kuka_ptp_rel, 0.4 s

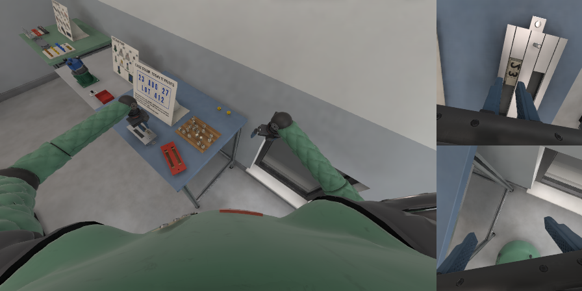R joints 0 39 -14 126 35 -92 44, 583 -309 107, 28 8 -96, -18 -98 -13, 110. L joints 40 51 -54 91 60 -83 76, 766 407 53, 0 0 -100, -69 72 -1, 22. Torso joints 915. Base. Camera 130 -6 799, 52 -5 -85, -10 -99 0

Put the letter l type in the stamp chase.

R: PTP_REL {A1 0.07, A2 -0.01, A3 -0.01, A4 -0.05, A5 0.03, A6 -0.05, A7 -0.01}
L: PTP_REL {A1 3.70, A2 -3.48, A3 -3.82, A4 2.79, A5 -0.54, A6 -2.60, A7 -9.01}
